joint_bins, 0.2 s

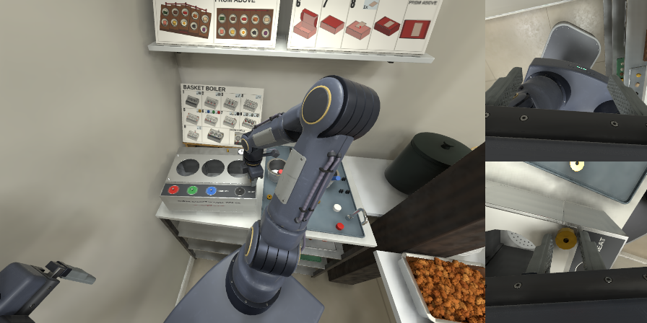R joints 56 7 23 121 -29 44 106, 295 -405 158, 0 0 -100, -87 49 0, 33. L joints -42 -12 -4 113 -16 91 60, 251 157 381, 0 0 -100, 34 -94 0, 110. Torso joints 592. Base. Head -47 48. Camera 25 -58 764, 46 -49 -74, -73 -68 0

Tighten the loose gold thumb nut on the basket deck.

151 129 152 129 123 129 47 77 128 128 128 128 128 128 128 255 128 128 128 128 128 128
